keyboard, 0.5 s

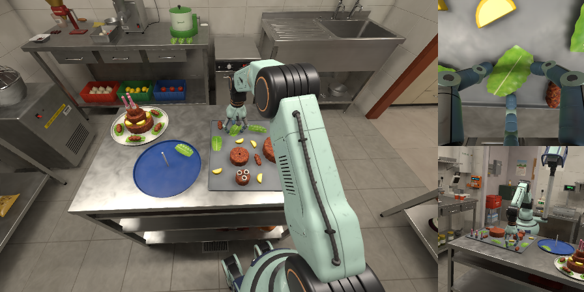R 79 618 609, 0 100 0, -89 0 46, 61, tips 0 -38 147, 34 20 146, -33 20 146. Base. Head -20 52. Camera 1497, 0 78 62, 100 0 0

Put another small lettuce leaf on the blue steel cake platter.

> a5 r16 s6 x15
